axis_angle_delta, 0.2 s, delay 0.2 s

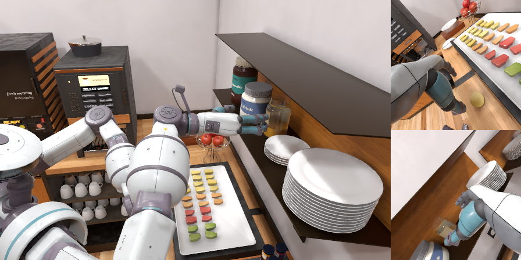R 576 -565 736, 98 -16 -14, -16 -99 2, 102, tips 21 -4 154, 30 119 155, 6 119 154. L 412 -261 200, -1 0 -100, -77 -64 0, 91, tips 21 -3 153, 30 -113 155, 6 -114 154. Camera -111 -856 1110, 70 50 -51, 58 -81 1

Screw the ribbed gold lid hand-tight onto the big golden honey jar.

right position: 3.7 -0.5 -2.5; rotation: 0.52 0.49 0.70 1.9; thumb: 0.0 0.0 0.0; index: 0.0 -0.1 0.0; middle: 0.0 0.1 0.0
left position: 0.4 -0.2 -7.7; rotation: -0.85 -0.51 -0.13 0.4; gripper: 9.1; thumb: 0.0 0.1 0.0; middle: 0.0 0.1 0.0
